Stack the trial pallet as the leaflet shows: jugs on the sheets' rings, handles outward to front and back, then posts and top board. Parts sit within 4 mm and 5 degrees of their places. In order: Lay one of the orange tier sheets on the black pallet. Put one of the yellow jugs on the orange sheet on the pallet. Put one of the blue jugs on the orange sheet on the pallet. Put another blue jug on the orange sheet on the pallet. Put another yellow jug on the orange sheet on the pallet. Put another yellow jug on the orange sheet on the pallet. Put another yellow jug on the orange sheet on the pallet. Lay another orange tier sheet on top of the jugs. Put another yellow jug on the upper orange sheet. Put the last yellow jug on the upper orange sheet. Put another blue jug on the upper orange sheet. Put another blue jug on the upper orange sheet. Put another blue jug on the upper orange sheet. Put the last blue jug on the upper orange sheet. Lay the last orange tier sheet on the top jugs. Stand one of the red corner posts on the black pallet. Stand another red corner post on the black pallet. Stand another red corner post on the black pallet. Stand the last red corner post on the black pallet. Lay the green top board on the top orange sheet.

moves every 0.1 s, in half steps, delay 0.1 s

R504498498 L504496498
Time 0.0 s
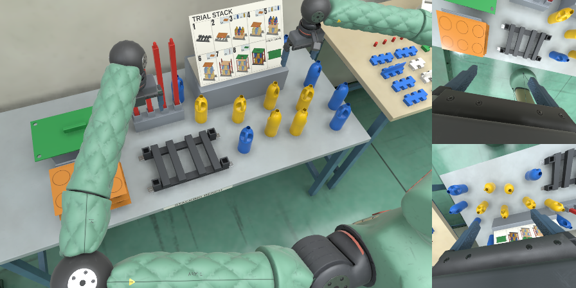C558 R581715471500600500406500465110e706680461 L451704399500600500594500535110e443676275

R504492498 L504490498
R502478498e488488503 L504478498e501476514
R502460498e488470503 L504460500e501460514
R504446498e488460503 L504446498e501448514
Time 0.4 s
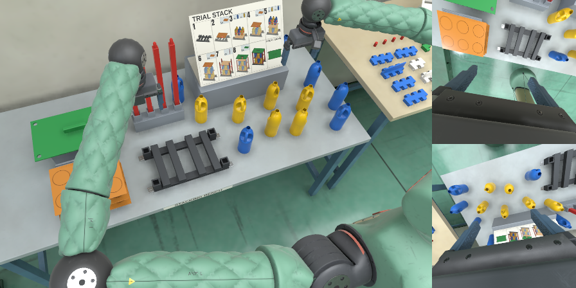C558 R581713471500600500406500465110e706678461 L451701399500600500594500535110e443675275

R504448498e488462503 L504446498e501450514
R504456500e486466503 L504454498e501454514
R502462500e486468505 L502460500e499458514
R502460500e488468505 L502460500e499456514
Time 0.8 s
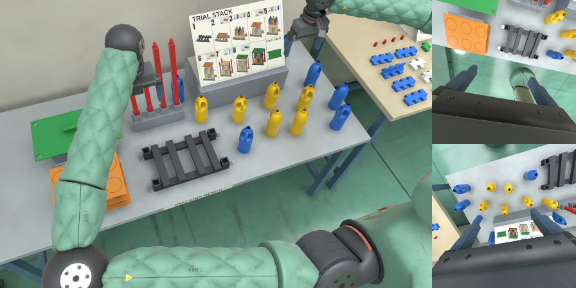C558 R581703471500600500406500465110e706669461 L451691399500600500594500535110e443666275

R502462498e488466505 L502460500e499452512
R504476498e490476505 L504474498e501462510
hold
hold
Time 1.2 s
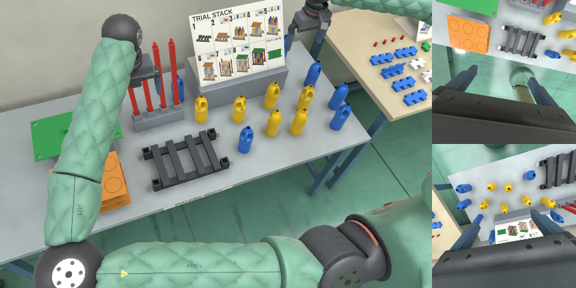C558 R581697471500600500406500465110e706661461 L451685399500600500594500535110e443658275

hold
hold
hold
B502502505
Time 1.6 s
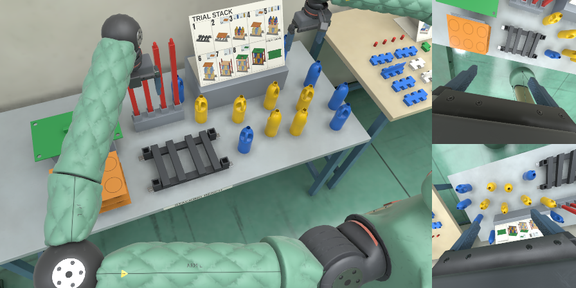C558 R581697471500600500406500465110e706661461 L451685399500600500594500535110e443658275

B506508516
B510516531
B515524545
B519530557
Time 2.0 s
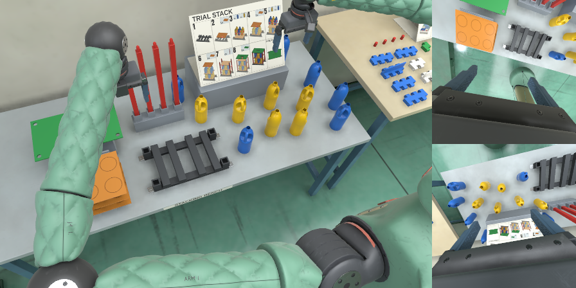C558 R560697467500600500410500457110e684661468 L437685384500600500590500543110e438658260

B522534566
B523537571
B523538572
B521534566
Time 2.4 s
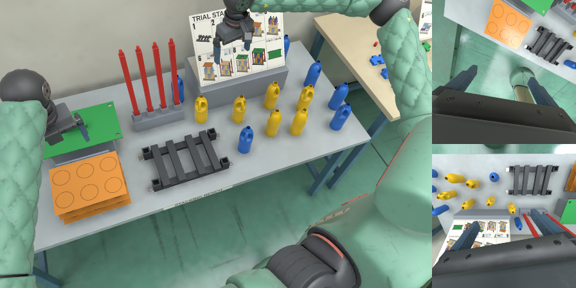C558 R513697454501600500418500442110e644661476 L407686351500600500581500558110e432658233

B519531561
B515525548
B511518535
B506509518
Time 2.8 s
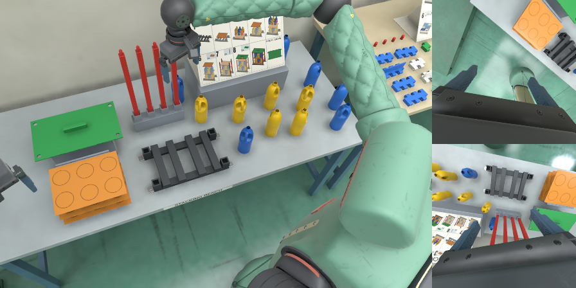C558 R474697433501600500429501429110e594661477 L386686313500600500571499571110e431658198

hold
hold
hold
hold
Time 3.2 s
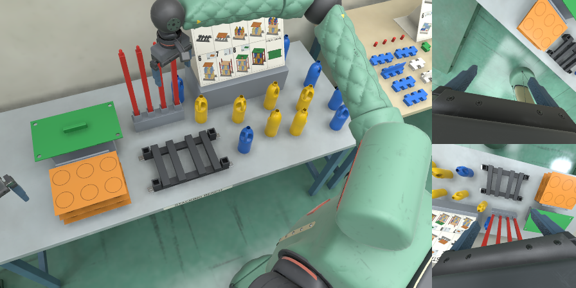C558 R473697433500600500430500428110e590661477 L387684312500600500570500572110e431657196

hold
hold
hold
hold
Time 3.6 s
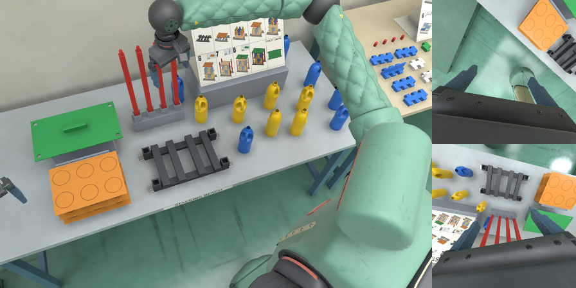C558 R472697431500600500430500428110e589661476 L385686311500600500570500572110e431658196

hold
hold
R507512508500502500480 L504516504500500500460
R511530517500504500500 L503540512500498500460
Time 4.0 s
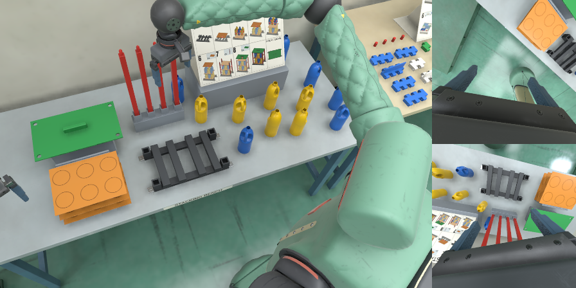C558 R473697432500600500430500429110e590661477 L386685312500600500570500571110e431658196

R518552535500512500500 L499570522500490504460
R525570550500522500500 L496592530503482508460e485512519
R534588564500532500500 L482612527503468514460e487510517
R537592568500536502500 L467612522503456522469
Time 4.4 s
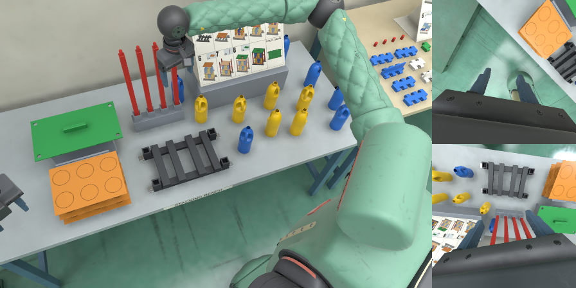C558 R476710441501600500422501437090e595667480 L385703317497600500563502578045e430661197

R537596570500538502500 L455606511504444532500
R534596566500538500500e535548514 L446594500507438538500
R536598566500540500500e535546512 L441584490511436545500
R534594566500540500500e533546510 L447572484514440553500
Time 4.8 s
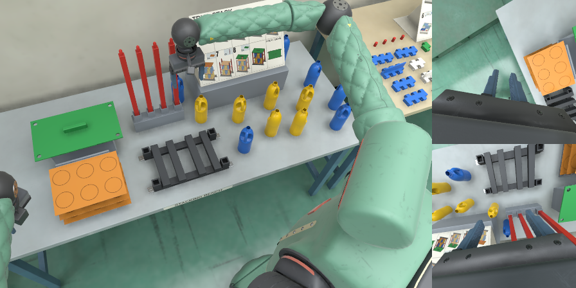C558 R483731455500600500408500461090e606677484 L374725319474597497525509596024e428665199

R534596564500538500500e529550508 L463558480522452561500e495550490
R532590560502534500500e524546506 L483544483532470564500
R530590556502532500500e518548505 L507536485544494559500
R530592556500534502500 L530526494554516553500
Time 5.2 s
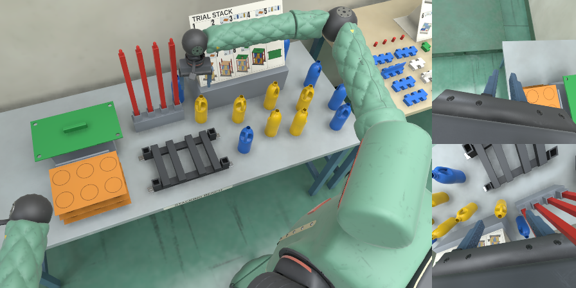C558 R490752469500600500401500488090e615686485 L367738315437578501494493600024e429675193

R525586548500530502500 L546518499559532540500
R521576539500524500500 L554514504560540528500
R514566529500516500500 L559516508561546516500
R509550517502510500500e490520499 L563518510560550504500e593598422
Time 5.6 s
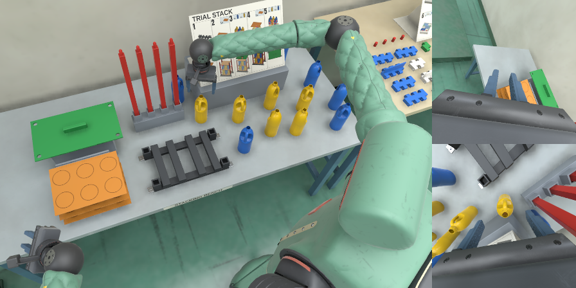C558 R495770478500600499400500508090e620695486 L377742316426550544521455587024e444699171

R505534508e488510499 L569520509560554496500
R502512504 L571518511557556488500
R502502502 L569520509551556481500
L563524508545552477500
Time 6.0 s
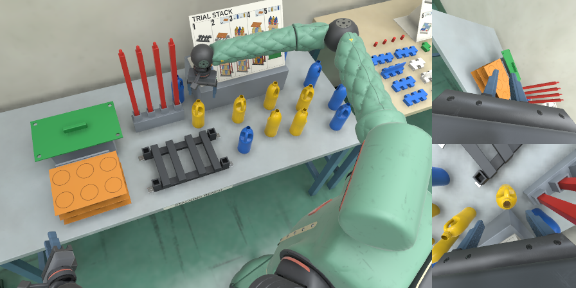C558 R495776480500600500401500511090e620698486 L390748318453526584544424548024e463717157

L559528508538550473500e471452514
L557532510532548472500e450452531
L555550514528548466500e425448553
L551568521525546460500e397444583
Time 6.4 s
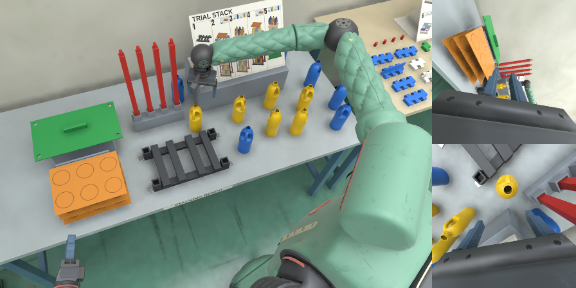C558 R495776480500600500401500511090e620698486 L403755321490507599537408510024e461710157

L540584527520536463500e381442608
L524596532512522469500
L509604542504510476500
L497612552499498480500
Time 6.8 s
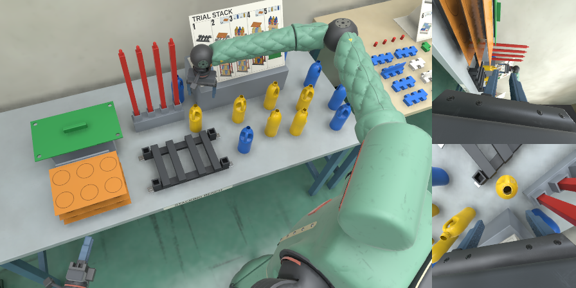C558 R495776480500600500401500511090e619698486 L409775326512494599512401493024e440700175

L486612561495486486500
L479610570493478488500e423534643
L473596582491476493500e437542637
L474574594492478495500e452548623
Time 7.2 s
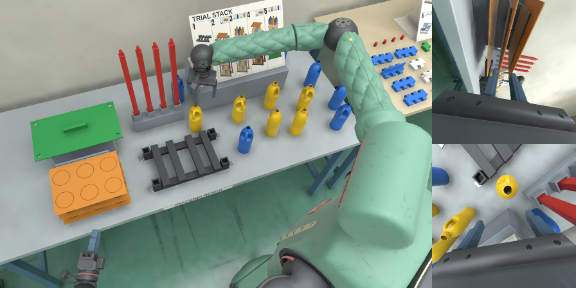C558 R495776480500600500401500511090e620697486 L405799340502496600502400496024e421701204

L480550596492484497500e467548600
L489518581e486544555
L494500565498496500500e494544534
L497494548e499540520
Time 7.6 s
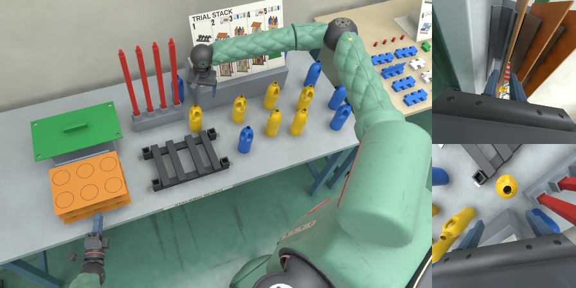C558 R495776480500600500401500511090e620697486 L401809359493500600500400500024e415710222

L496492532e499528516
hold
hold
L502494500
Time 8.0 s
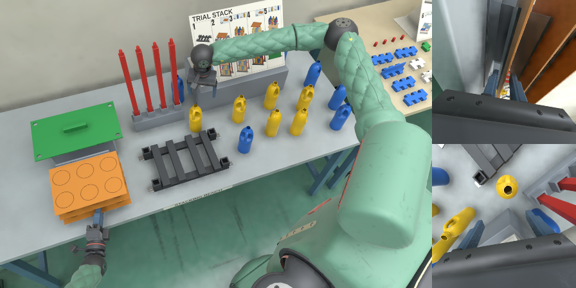C558 R495776480500600500401500511090e620697486 L401808365492500600500400500024e415715224

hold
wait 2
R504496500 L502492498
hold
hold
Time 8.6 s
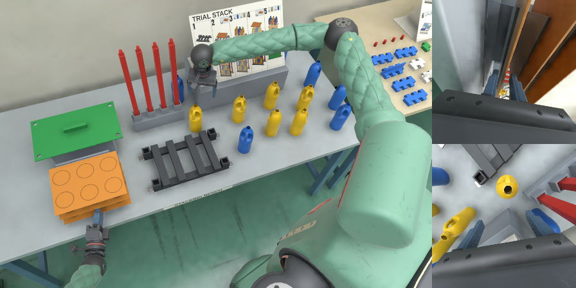C558 R495776480500600500401500511090e620697486 L401808365492500600500400500024e415715224

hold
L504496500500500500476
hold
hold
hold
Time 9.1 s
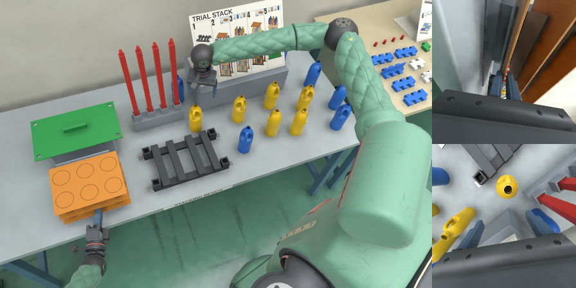C558 R495776480500600500401500511090e620697486 L401808364492500600500400500003e415715223

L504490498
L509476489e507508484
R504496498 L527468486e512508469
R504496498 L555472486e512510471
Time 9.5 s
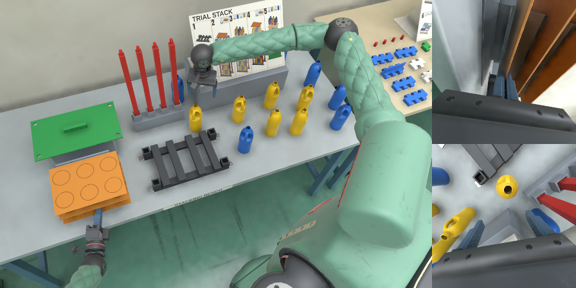C558 R495776480500600500401500511090e620697486 L401806364492500600500400500002e416715220

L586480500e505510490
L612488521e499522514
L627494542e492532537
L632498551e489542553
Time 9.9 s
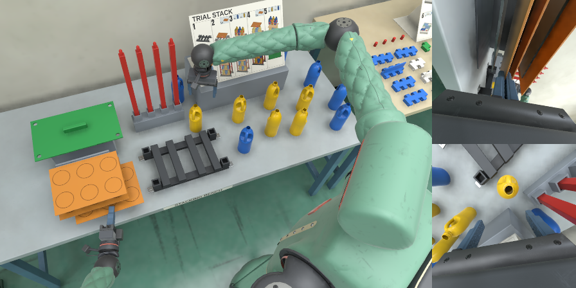C558 R495776480500600500401500511090e620697486 L417802364492500600500400500002e418716216

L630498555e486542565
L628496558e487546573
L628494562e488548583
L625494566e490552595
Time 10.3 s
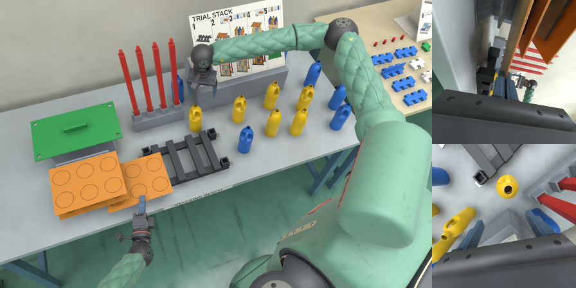C558 R495776480500600500401500511090e620697486 L444802376492500600500400500002e416725226

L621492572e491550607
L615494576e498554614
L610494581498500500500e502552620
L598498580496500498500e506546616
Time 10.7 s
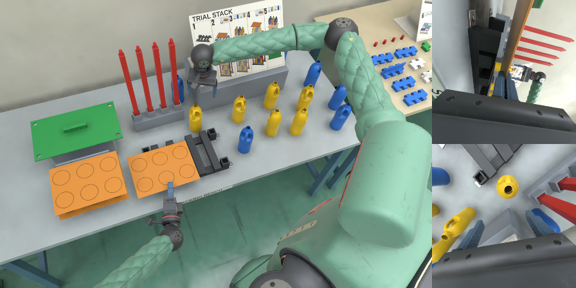C558 R495776480500600500401500511090e620697486 L470801391492500600500400500002e414735247

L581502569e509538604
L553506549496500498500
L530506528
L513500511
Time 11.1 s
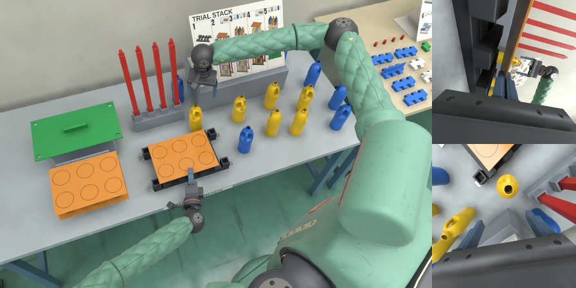C558 R495776480500600500401500511090e620697486 L486802405491503600499400503002e416743267

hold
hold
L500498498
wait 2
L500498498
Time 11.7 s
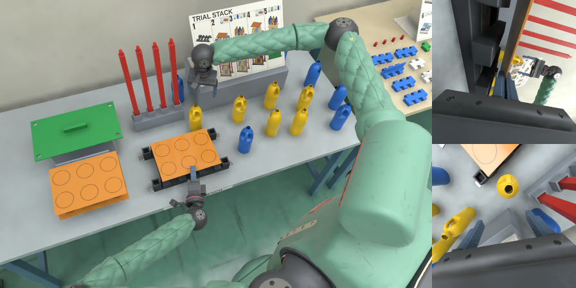C558 R495776480500600500401500511090e620697486 L488803407492504600499400504002e417744269

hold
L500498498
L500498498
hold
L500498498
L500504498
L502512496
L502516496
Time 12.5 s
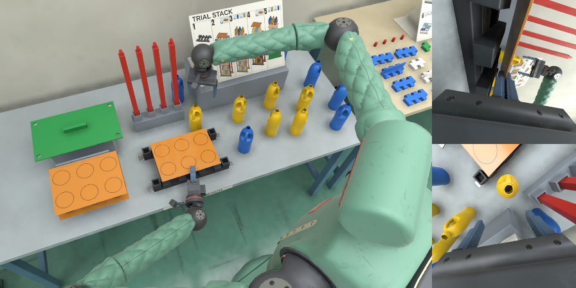C558 R495776480500600500401500511090e620697486 L487803407492504600499400504002e417745269

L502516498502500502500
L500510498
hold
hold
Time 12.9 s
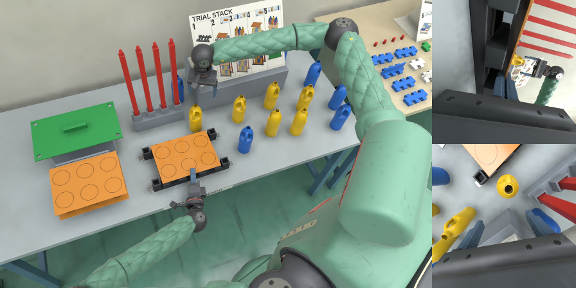C558 R495776480500600500401500511090e620697486 L488807407492503600499400503002e418747269

R499480492500504500500 L502498498500500500528
R499466482500508500500
R492460466500514500500
R485468453500518500500
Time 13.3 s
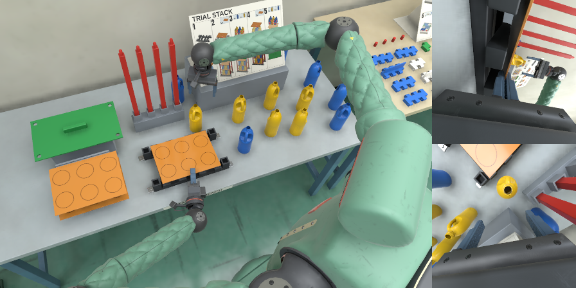C558 R495773479500600500401500514090e620696486 L488807407491504600499400504008e418747269

R475494456500518500500
R470522466500518500500 L500496496
R477536480500514500500 L501496480
R487532493500508500500 L503496458e496492474
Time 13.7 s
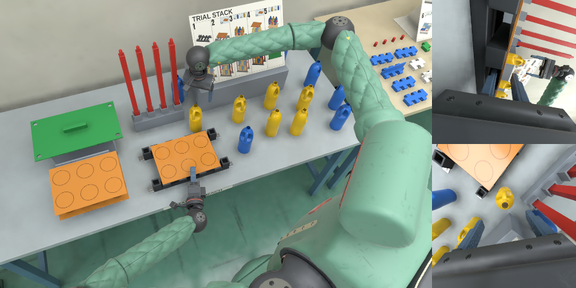C558 R490772470500600500404500527090e615696486 L488807407491503600499400503030e418747269

R498516498 L501494432e495488452
L492492414500502500500e493480428
R502496498 L462488408500506500500e490458404
L428482411502508500500e488438387
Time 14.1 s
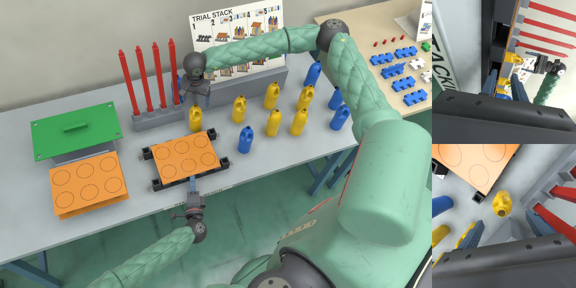C558 R489776470500600500405500530090e613698486 L487806394492504600499400504030e417744258

L402482420502510500500e494430386
L391482427502514500500e499424392
L385478434502514502500e503424402
L385480435500514502500e508432415
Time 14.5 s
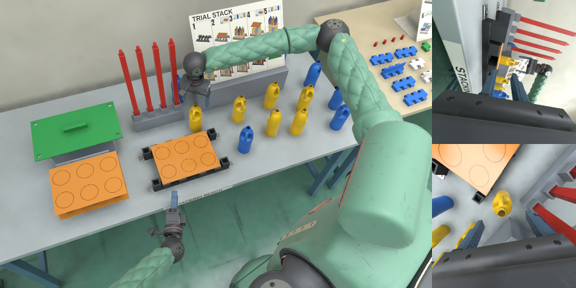C558 R488776470500600500405500530090e613698485 L468803377499503600499400503030e415730233

L385478434500516500500e513438423
L389478433502516500500e517452429
L389478431502516500500e518456437
L391478429500518500500e518466447
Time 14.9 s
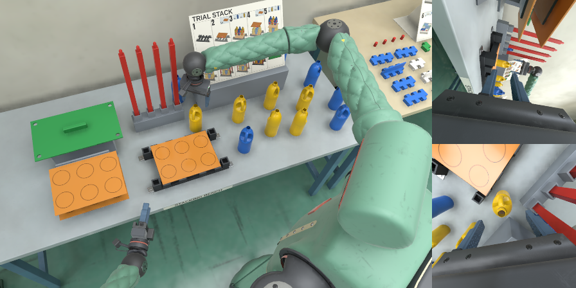C558 R488776470500600500405500530090e612698486 L444799362510502599500400502030e419716213

L393474433500520500500e515474461
L387474435502520500500e512484471
L385470452502520500500e498484500
L379466466502520500500e486484525
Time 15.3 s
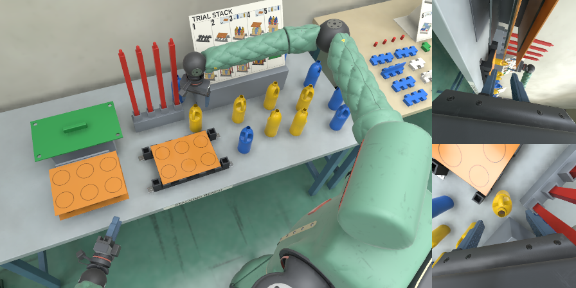C558 R488776470500600500405500530090e613698485 L420795348524501597500400501030e423709202

L381462488502520500500e475484548
L388462505500518500500e466490568
L416466526500512500500
L447472540502508502500
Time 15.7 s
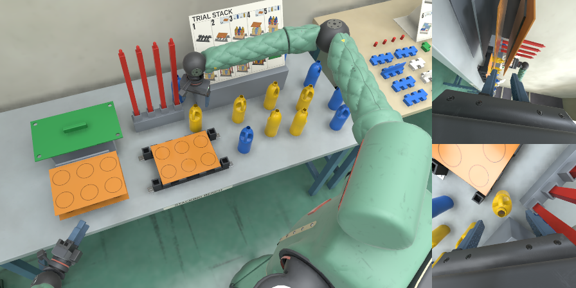C558 R488776470500600500405500530090e613699485 L394788343537500593500400501030e420705207

L487484549
L514490555500502500500
L523496551
L521496541
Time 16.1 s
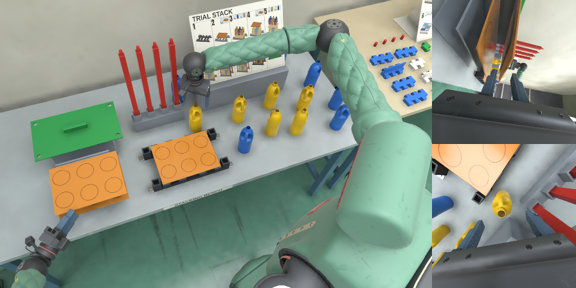C558 R488776470500600500405500530090e613698486 L388785353541500591500400500030e416705217

L514498523
hold
L504496500
hold
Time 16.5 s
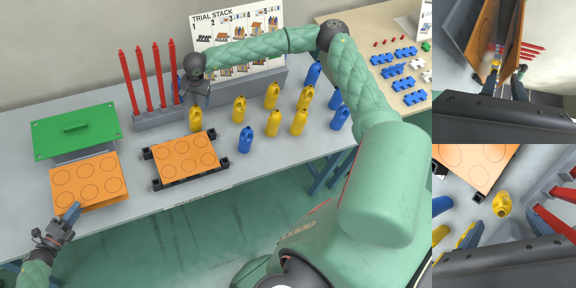C558 R488776470500600500405500530090e613698486 L391785359541500591500400500030e415706220

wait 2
L504496502
hold
L504494500
hold
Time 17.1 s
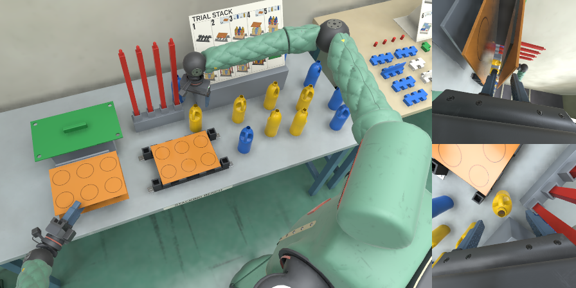C558 R488776470500600500405500530090e613698486 L391785359541500591500400500030e415706220

L504496500
hold
R504504498
R503514492
R503520488
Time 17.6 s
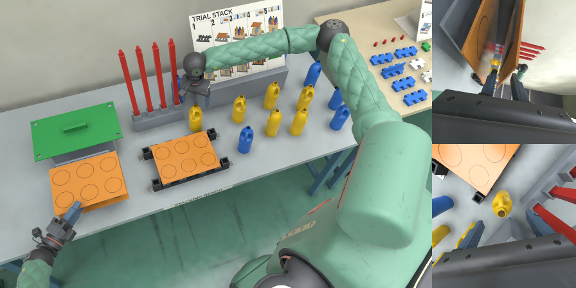C558 R489777469500600500405500530090e613699485 L391785359541500591500400500030e415706220

R503520486 L502496500
R503516490
R504506496
hold
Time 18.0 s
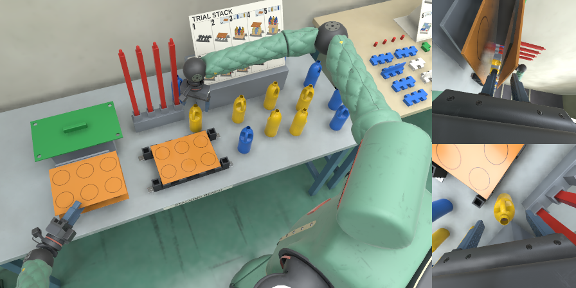C558 R489781467500600500405500530090e612701485 L391785359541500591500400500030e415706220

hold
hold
R502498500500500502460
R502498500500500502460
R504498500500500500460
